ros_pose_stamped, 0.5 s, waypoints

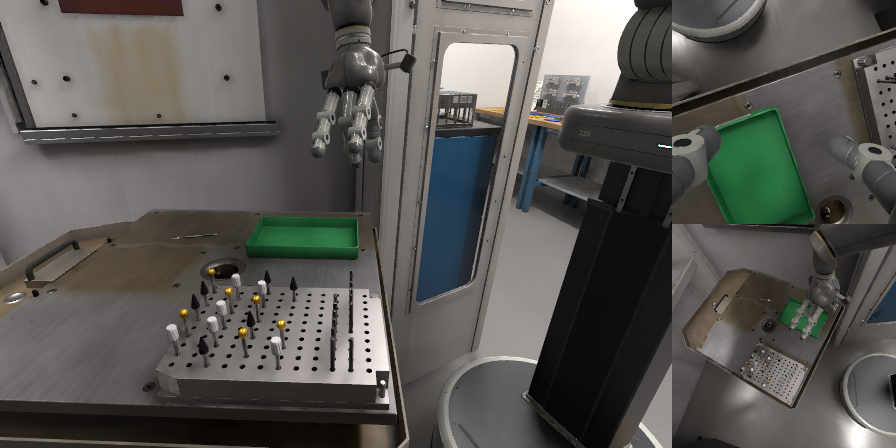R 508 -200 215, -2 25 -97, 72 67 16, 81, tips 0 -60 176, 30 125 157, 0 44 178, -30 125 157. Base. Camera 806 362 359, -36 -84 -41, -92 40 0
pose: {position: {x: 0.5078, y: -0.2004, z: 0.2147}, orientation: {x: -0.390, y: -0.912, z: -0.111, w: 0.056}}
gripper: {position: 0.0810}
thumb: {thumb_x: 0.0000, thumb_y: -0.0604, thumb_z: 0.1762}
index: {index_x: 0.0303, index_y: 0.1249, index_z: 0.1566}
middle: {middle_x: 0.0000, middle_y: 0.0439, middle_z: 0.1781}
ring: {ring_x: -0.0303, ring_y: 0.1249, ring_z: 0.1566}
base: {forward: 0.0000, left: 0.0000, turn_left: 0.000}

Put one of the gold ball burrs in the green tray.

pose: {position: {x: 0.5987, y: -0.1797, z: 0.1867}, orientation: {x: -0.547, y: -0.818, z: -0.161, w: 0.073}}
gripper: {position: 0.0431}
thumb: {thumb_x: 0.0000, thumb_y: -0.0406, thumb_z: 0.1761}
index: {index_x: 0.0303, index_y: 0.1251, index_z: 0.1570}
middle: {middle_x: 0.0000, middle_y: 0.0249, middle_z: 0.1781}
ring: {ring_x: -0.0303, ring_y: 0.1251, ring_z: 0.1570}
base: {forward: 0.0001, left: 0.0000, turn_left: 0.000}
